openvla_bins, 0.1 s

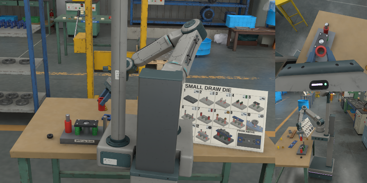R -180 50 1536, -61 79 5, -39 -36 85, 33. Base. Camera 809, 3 -93 -37

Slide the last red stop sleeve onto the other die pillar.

132 132 122 128 123 126 53 128 128 128
